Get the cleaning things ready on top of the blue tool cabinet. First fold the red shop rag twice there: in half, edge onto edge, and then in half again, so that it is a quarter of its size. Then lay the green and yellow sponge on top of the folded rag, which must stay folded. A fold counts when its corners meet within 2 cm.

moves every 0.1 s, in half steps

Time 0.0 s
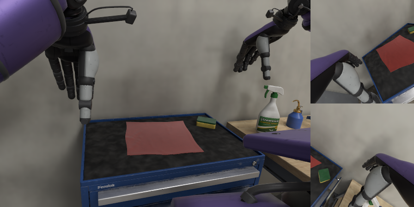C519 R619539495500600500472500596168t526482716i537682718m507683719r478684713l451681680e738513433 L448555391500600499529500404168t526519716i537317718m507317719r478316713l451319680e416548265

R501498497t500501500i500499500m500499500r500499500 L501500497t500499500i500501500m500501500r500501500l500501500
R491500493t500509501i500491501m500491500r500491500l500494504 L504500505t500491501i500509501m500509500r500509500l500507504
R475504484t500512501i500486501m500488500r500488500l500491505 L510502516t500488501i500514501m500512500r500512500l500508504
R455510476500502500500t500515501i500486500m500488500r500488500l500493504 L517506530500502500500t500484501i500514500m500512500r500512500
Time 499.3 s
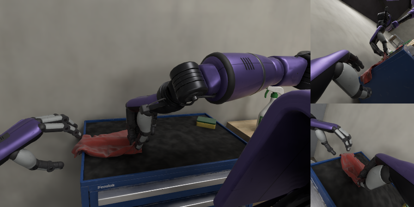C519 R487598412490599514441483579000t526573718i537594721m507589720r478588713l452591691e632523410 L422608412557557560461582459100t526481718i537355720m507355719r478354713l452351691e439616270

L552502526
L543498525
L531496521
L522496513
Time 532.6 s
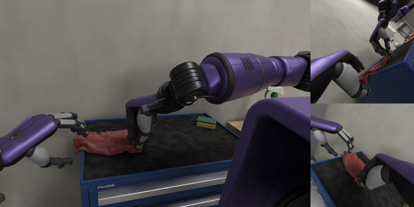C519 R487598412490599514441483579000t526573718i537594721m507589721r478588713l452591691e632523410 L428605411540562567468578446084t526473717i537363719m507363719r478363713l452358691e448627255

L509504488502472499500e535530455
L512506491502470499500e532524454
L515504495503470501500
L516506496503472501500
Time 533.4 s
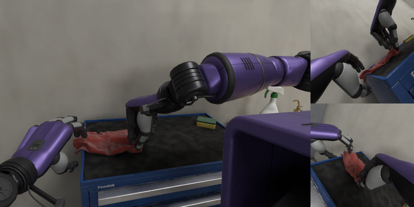C519 R487598412490599514441483579000t526573718i537594721m507589721r478588713l452591691e632523410 L431607411510563577492578438084t526473717i537363719m507362719r478362713l452358691e462635231

L510498516503496501500
L504498518
L501498519
L498498518502500499500
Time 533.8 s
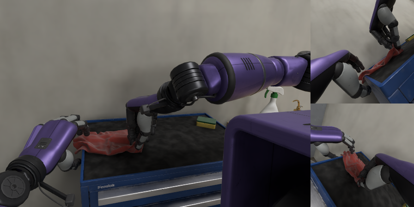C519 R487598412489598514441483579000t526573718i537594721m507589721r478588713l452591691e632523410 L432607416507562578494578438084t526473717i537363719m507362719r478362713l452358691e461635234

L498496513
hold
L500496500
hold
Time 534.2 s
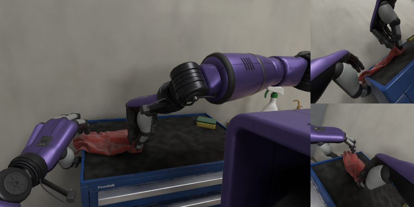C519 R487598412490598514441483579000t526573718i537594721m507589721r478588713l452591691e632523410 L432607418507562578495579439084t526473717i537363719m507362719r478362713l452358691e460635235

hold
hold
hold
hold
hold
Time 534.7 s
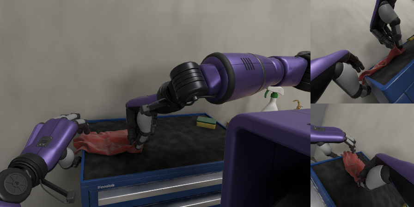C519 R487598412490599514441483579000t526573718i537594721m507589721r478588713l452591691e632523410 L432607418507561579495579439084t526473717i537363719m507362719r478362713l452358691e460635236

hold
L503494497t500496500i500502500m500502500r500503500l500503500
L504488499t500488500i500511500m500511500r500511500l500511500
L503484497t500487500i500512500m500512500r500512500l500512500
L501484497t500489500i500512500m500512500r500513500l500512500
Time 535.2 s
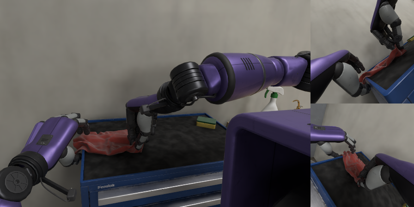C519 R487598412490599514441483579000t526573718i537594721m507589721r478588713l452591691e632523410 L432606418507561579495579439070t526466718i537370719m507369719r478369713l452366691e459634236

L501486496t500491500i500512500m500512500r500512500l500512500
L502486495t500491500i500505500m500510500r500506500l500505500
L502486493t500492500i500505500m500505500r500505500l500505500
L502486493t501497500i500503500m500502500l500503500
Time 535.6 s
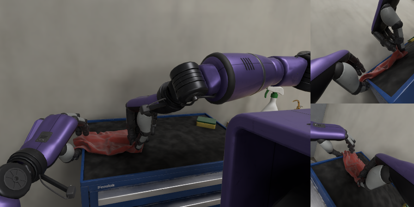C519 R487598412490599514441483579000t526573718i537594721m507589721r478588713l452591691e632523410 L432603417507562578495579439045t525454718i537382719m507384719r478382713l452377691e458633235

L502488493i500502500r500505500l500506500
L500488494t502493498i500504499m500503499r500506500l500507500
L500486494t502486497i500507498m500505499
L501486496e481488513
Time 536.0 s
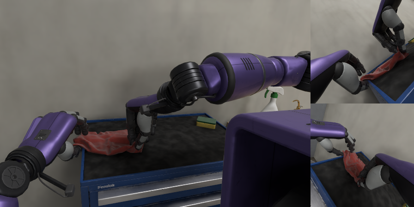C519 R487598412490599514441483579000t526573718i537594721m507589721r478588713l452591691e632523410 L432600416507561579495579439034t526448716i536387718m507387718r478389713l451385691e458633235

L502486495r500501500e481488513
L502488495t500510503i500495502m500496501r500495500l500495500
hold
L502496495t499510502
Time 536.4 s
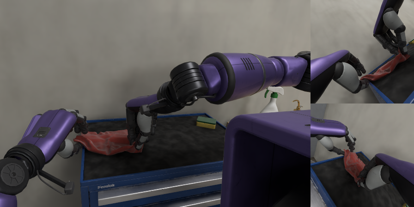C519 R487598412490599514441483579000t526573718i537594721m507589721r478588713l452591691e632523410 L432598416507562579495579439037t527449718i536386719m507386719r478385713l452382691e456631234

hold
L501498496
hold
Lt500499500
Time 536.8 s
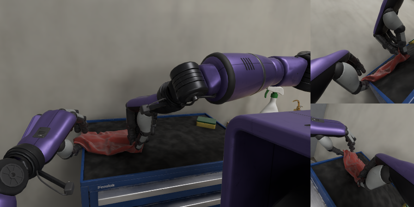C519 R487598412490599514441483579000t526573718i537594721m507589721r478588713l452591691e632523410 L432598415507561579495579439041t526452718i536385720m507385719r478384713l451381691e456631234

hold
hold
hold
hold
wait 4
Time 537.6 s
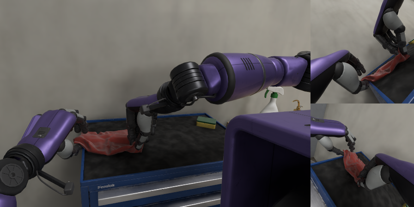C519 R487598412490599514441483579000t526573718i537594721m507589721r478588713l452591691e632523410 L432599415507561579495579439040t526451718i536385720m507385719r478384713l451381691e456631234

hold
hold
hold
hold
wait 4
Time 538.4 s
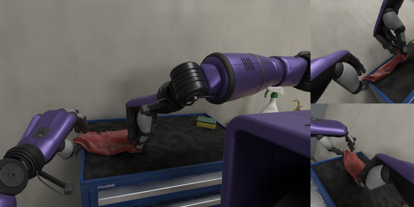C519 R487598412490599514441483579000t526573718i537593721m507589721r478588713l452591691e632523410 L432599415507561579495579439040t526451718i536385720m507385719r478384713l451381691e456631234

hold
hold
hold
hold
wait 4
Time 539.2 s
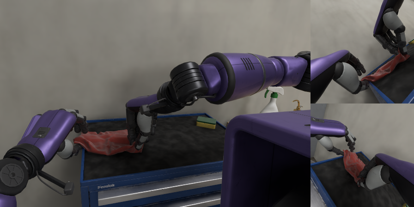C519 R487598412490599514441483579000t526573718i537593721m507589721r478588713l452591691e632523410 L432599415507561579495579439040t526451718i536385720m507385719r478384713l451381691e456631234

hold
hold
hold
hold
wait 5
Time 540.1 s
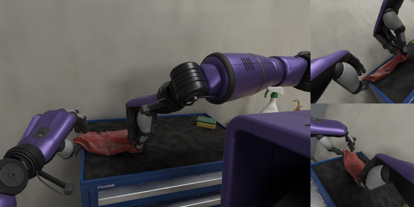C519 R487598412490599514441483579000t526573718i537593721m507589721r478588713l452591691e632523410 L432599415507561579495579439040t526451718i536385720m507385719r478384713l451381691e456631234

hold
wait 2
L502496495506500500500t500497500i500503500m500502500r500503500l500503500
L503494490513500500500t500495500i500506500m500504500r500506500l500505500
L504496488516500498500t500495500m500505500l500505500
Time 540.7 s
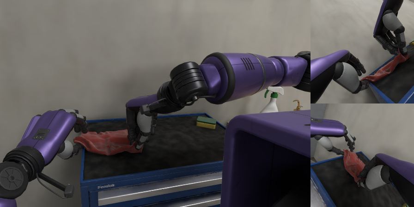C519 R487598412490599514441483579000t526573718i537593721m507589721r478588713l452591691e632523410 L432598415507559580495581441037t526450718i536387720m507386719r478386713l451382691e460634234

L503496490516500498500t500495500i500506500m500505500r500506500l500505500
L504498492516500498500t500496500i500506500m500505500r500506500l500505500
L504498492514500497500t500496500i500506500m500505500r500506500l500505500
L504502492508502497500t500496500i500506500m500505500r500506500l501505500
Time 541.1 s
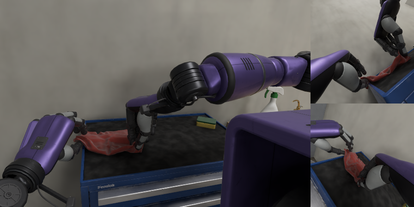C519 R487598412490599514441483579000t526573718i537593721m507589721r478588713l452591691e632523410 L433597413507548588496588452022t526443718i536396720m507393719r478395713l451390691e471644237

L502502495t500496500i500506500m500505500r500506500l501505500
L501502497t500496500i500506500m500505500r500506500l500505500
L501504496500500500500t500495500i500507500m500505500r500506500l500505500
L500504494t500495500i500507500m500505500r500506500l500505500
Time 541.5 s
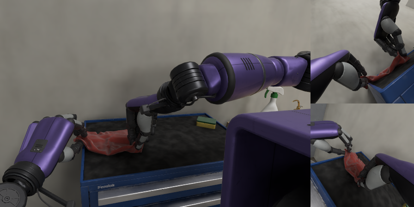C519 R487598412490599514441483579000t526573718i537593721m507589721r478588713l452591691e632523410 L433598413508547588496588453010t527438718i536403720m507399719r478402713l452396691e473646238

L500506494t500495500i500507499m500505500r500506499l500505500
L501504496t500495500i500507499m500505500r500506499l500505500
L501504496t500495500m500505500r500506500l500505500
L501502496t500494500m500505500l500505500
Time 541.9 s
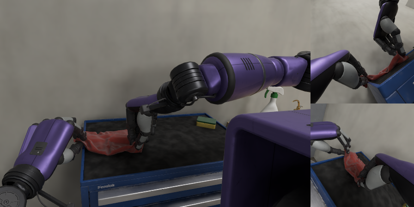C519 R487598412490599514441483579000t526573718i537593721m507589721r478588713l452591691e632523410 L433599412508547588496588454000t527434718i537409720m507406719r478410713l452403691e474646237

Lt500493499m500505500l500505500
L501500497t500497499i500503499m500505500l500504500
Lt500492497i500506498m500501499
Lt501482494i499511496m500502498
